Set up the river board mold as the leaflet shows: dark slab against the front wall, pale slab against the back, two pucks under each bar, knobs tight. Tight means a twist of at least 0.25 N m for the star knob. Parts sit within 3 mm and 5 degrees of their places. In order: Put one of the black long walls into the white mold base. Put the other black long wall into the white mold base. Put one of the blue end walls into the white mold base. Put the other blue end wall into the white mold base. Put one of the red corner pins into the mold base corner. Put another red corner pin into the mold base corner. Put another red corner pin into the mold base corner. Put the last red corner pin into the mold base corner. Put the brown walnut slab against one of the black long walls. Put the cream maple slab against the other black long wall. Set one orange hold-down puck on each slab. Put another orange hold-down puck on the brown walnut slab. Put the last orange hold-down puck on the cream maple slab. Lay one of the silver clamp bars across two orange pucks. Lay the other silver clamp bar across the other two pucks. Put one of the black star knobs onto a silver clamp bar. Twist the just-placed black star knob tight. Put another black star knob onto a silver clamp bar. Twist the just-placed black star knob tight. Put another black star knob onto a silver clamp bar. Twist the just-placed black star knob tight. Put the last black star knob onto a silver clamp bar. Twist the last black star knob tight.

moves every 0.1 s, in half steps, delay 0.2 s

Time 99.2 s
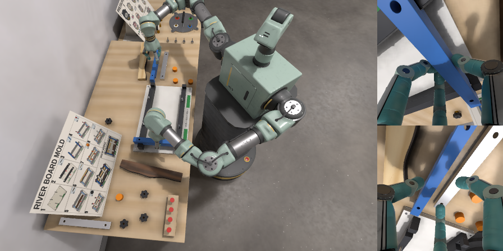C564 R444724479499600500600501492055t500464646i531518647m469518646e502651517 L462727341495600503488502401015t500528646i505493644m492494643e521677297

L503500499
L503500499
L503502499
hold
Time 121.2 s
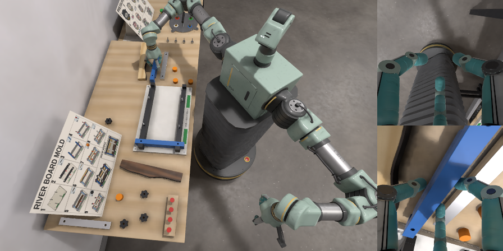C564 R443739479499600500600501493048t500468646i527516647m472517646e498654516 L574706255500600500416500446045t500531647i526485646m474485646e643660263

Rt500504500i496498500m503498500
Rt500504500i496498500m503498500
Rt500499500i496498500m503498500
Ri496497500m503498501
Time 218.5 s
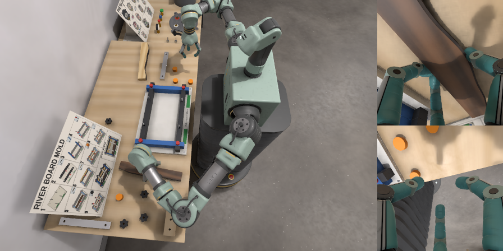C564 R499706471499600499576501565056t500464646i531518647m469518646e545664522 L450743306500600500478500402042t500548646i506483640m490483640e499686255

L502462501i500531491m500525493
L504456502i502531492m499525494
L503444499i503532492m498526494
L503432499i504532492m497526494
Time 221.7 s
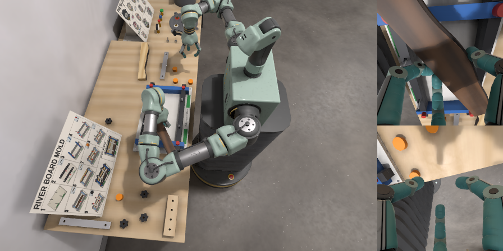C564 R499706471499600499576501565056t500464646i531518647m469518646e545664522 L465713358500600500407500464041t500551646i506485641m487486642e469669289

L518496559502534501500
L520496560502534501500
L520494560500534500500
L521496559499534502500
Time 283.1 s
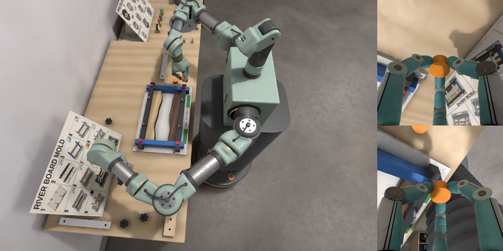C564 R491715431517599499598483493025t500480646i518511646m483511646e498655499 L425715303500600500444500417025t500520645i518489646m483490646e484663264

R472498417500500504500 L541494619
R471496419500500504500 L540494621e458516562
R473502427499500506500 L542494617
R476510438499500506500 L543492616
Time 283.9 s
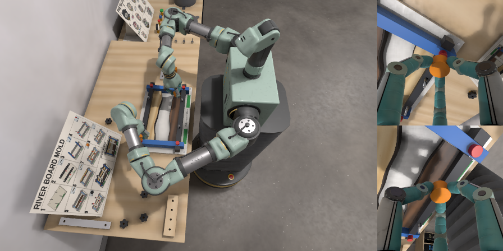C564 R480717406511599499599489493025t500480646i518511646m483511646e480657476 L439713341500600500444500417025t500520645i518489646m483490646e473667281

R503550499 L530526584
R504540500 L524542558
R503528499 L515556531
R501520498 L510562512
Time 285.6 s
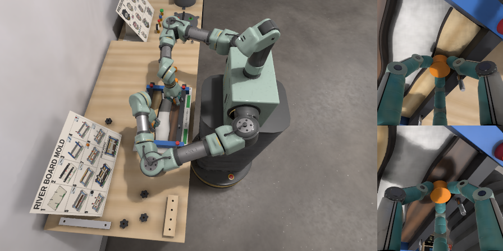C564 R480730404511599499599489493025t500480646i517511646m483511646e479666474 L447730363500600500444501417025t500520645i518489646m483490646e468680297

R503506499 L498504499
R503506499 L500504500
R503506499 L503504499
R502504501 L503504499
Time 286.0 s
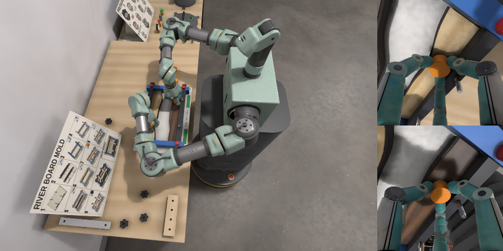C564 R480732404511599499599489493025t500480646i517511646m483511646e479667474 L446731363500600500444501417025t500520645i518489646m483490646e468680297

R502502501 L503504499
L503502499
hold
hold
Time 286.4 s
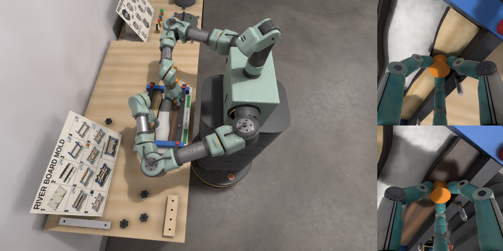C564 R480733404511599499599489493024t500480646i517511646m482511646e479668473 L446732363500600501444501417025t500520645i518489646m483490646e468681296

hold
Rt500516492i480487488m520487488 Lt500486493i478512487m521511488
Rt500499500i499500500m501500500 L500498500t500501500i499500500m501500500
R502498501t500499500i501501500m499501500 Lt500501500i501499500m499499500
Rt500498500i502501500m498501500 L502496501t500502500i501499500m498499500
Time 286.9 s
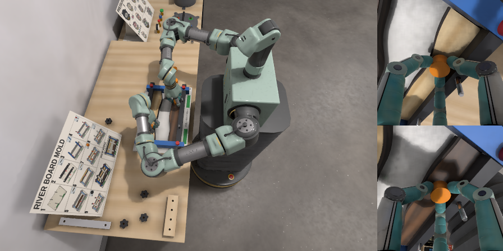C564 R480733404511599499599489493025t500479646i518511646m482511646e479668474 L446732363500600501444501417026t500521645i519489646m483489646e469681296

Rt500497500i502501500m498501500 Lt500502500i501499500m497499500
Rt500497500i502501500m498501500 Li500499499
R504498502i502502500m498501500 Lm497500500
Ri502502500 Lm497500500
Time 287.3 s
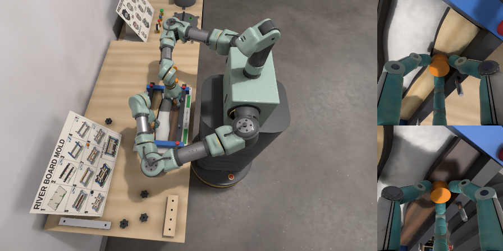C564 R480733404511599499599489493032t500476646i520513646m479513647e479668474 L446732363500600500444501417031t500524646i522488647m482487646e469681296

Ri502502500 Lt500499500m496500500
hold
R503496499i502502500 L503494499
R503490499i502502500m499501499 L503490499e498502504
R501482498m499502499e497484496 L504480497m496501501
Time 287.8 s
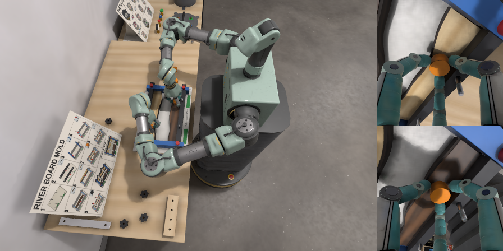C564 R480733404511599499599489493034t500475646i521513646m478513647e479668474 L446732363500600500444501417032t500524646i521487646m481487645e468681296

R500472500i502502501m499501500 L504470497
R497458501i501501501m500500501 L505458498m499500501
R496446503m500500501 L505446498t500502500i501499500m500499500
R495436504t500499500i500499500 L507436499t500503501i502499501
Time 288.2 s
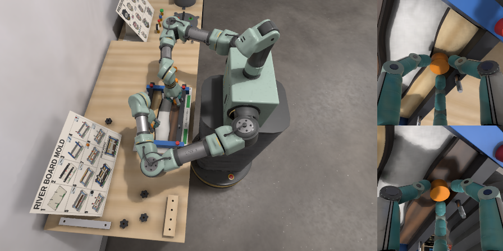C564 R480731404511599499599489493036t500475646i523514646m478514646e479666474 L446731363500600500444501417033t500523646i521487646m478488646e468680296

R495428509m499500500 L508426498
R496432525502500501500t500497500i501500500m498500500 L506426485498498499500t500502501m499499501
R495444547501500503500 L501430464498496499500t500502500i501500500
R497462573502500505500t500496500i503501500m497501500 L492446439500492500500t500502500i501500500m498499501
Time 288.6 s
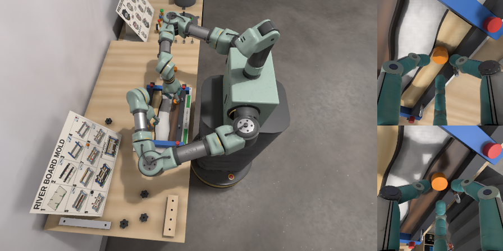C564 R479721404511599499599489493038t500474646i524514647m477514647e479659474 L447720362500600500444500417036t500526646i523486647m477487646e467673296

R498480594501500507500i502501500 L481466415500488500500
R497490603500500509500t500497500i503502500m497502500 L475484398500486500500t500502500i502499500m499499500
R494496605500500509500t500498500i502501500 L471492387500486500500
R493498603502500510500t500497500i503502500m497502500 L473496384500486500500m499499500
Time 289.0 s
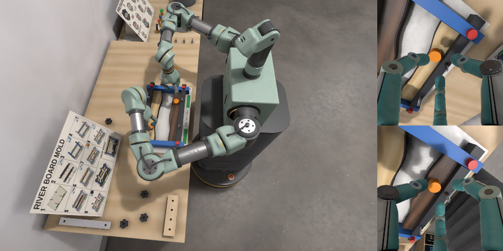C564 R478714415508600499599491493044t500470646i526515647m474515647e485653484 L445711354500600500447500415039t500528647i524486647m476486647e469667290

R492498604502500508500 L476498383500484500500t500501500
R496502602502500508500t500496500i503502500m497502500 L477500381500484500500t500501500i501499500m498499500
R499510597501500507500 L477498381500484500500t500501500
R502530582501500507500 L475496380500486500500t500502500i502499500
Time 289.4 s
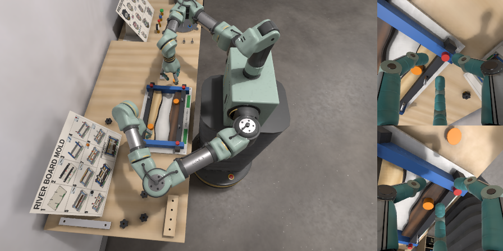C564 R476714432503600499600497493050t500467646i529517647m471516647e498652498 L441710336501600500454501411043t500529647i525485647m475485647e476665276

R502554560 L475492380498486499500t500501500
R502574539 L477494381497486501500t500502500m499499500
R500586521 L479496382499484502500t500501500
R501584512 L480500383499484502500t500501500i501499500m498499500
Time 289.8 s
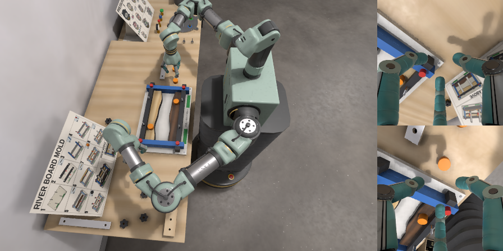C564 R476718446499600499600501493055t500464646i531518647m469518647e510655508 L436710316501600501462501407046t500531647i527484647m473484647e484664265

R502578508 L483500382500484500500t500501500
R504566505 L482498384500486500500t500502500i502499500
R507554504 L480496383500486500500t500501500
R507542504 L478496384499484502500t500501500m499499500
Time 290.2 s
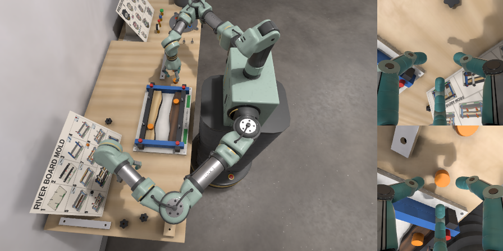C564 R475731449500600500600500493056t500464646i531518647m469518647e511662509 L433710299501600501469501405049t500532647i528484647m472484647e491662258

R507530504 L474496387497484501500t500501500
R505518503 L472498390497484501500i501499500m498499500
L473498397498486499500t500501500
L477500406500488500500t500501500i501499500
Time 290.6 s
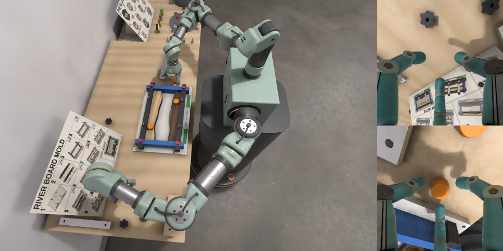C564 R476740450500600500600500493056t500464646i531518647m469518647e512667509 L428710277501600501479501402052t500534647i529483647m471483647e495661254

L481498417499490502500
L486498429499492502500
L492498439497492501500
L494496452t500501500i501500500
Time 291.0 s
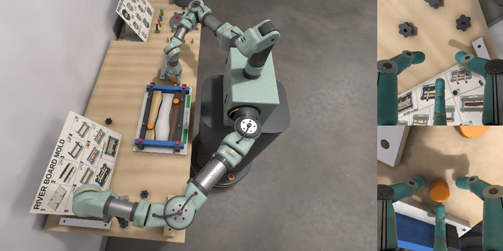C564 R476742450499600500600501493056t500464646i531518647m469518647e512668509 L424710261501600501486501401054t500535647i530482647m469482647e494660255

L496496464499494502500
L498496478
hold
hold
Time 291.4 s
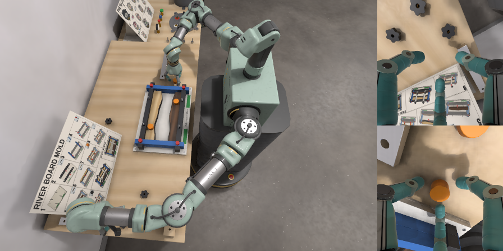C564 R476742450499600500600501493056t500464646i531518647m469518647e512668509 L422710252501600500490501401055t500536647i531482647m469482647e492659256

hold
R500496500t500504500i496497500m504498500
R497496501i495497500m505497500e493492496
Rt500504500
Rt500504500i495497500m505497500
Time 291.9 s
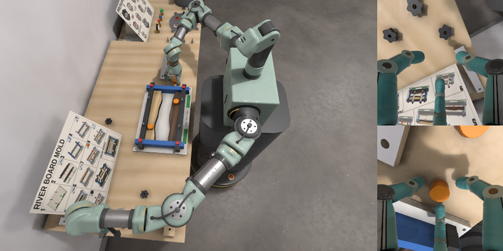C564 R476742450499600500600501493054t500465646i530518647m470517647e512668509 L422710250500600501491501400056t500536647i531482647m469482647e492659256

Rt500504500i495497500m505497500
Rt500504501i495497500m505497500
Rt500504501i495497500m505497500
Rt500505500i495497500m505497500
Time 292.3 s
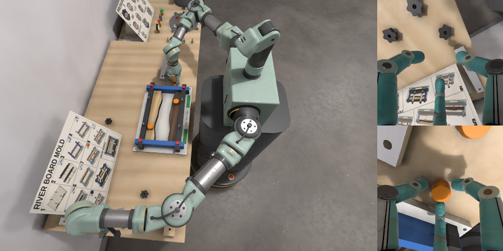C564 R476741450499600500600501493041t500470646i524514647m476514647e511666509 L422710250500600501491501400056t500536647i531482647m469482647e492659256

Rt500506500i495497500m505497500
Rt500506500i495497500m505497500
Rt500506497i492495496m508495496
Rt500518490i477487485m523487485
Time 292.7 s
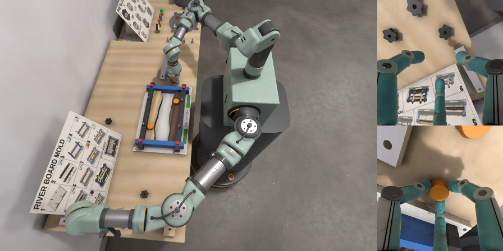C564 R476741450499600500600501493029t500476647i519511647m481511647e511666509 L422710250500600501491501400056t500536647i531482647m469482647e492659256

Rt500529483i465480472m535480472
Rt500532481i463479469m537479469
Rt500531482i464479470
Rm536479470
